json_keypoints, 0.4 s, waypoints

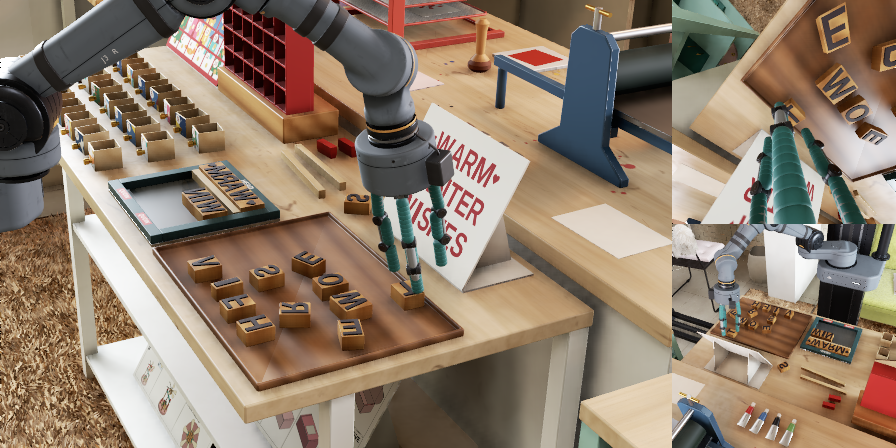R 580 -335 57, 21 0 -98, -98 1 -21, 58. Base. Camera -115 -1456 766, 41 80 -44, 89 -45 1
{"arm": {"points": [554.3, -334.5, 174.1, 618.1, -335.4, 65.2, 541.8, -334.3, 48.5]}, "base": [0.0, 0.0, 0.000]}

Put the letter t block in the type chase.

{"arm": {"points": [554.1, -334.6, 159.1, 617.9, -335.3, 50.2, 541.6, -334.3, 33.5]}}
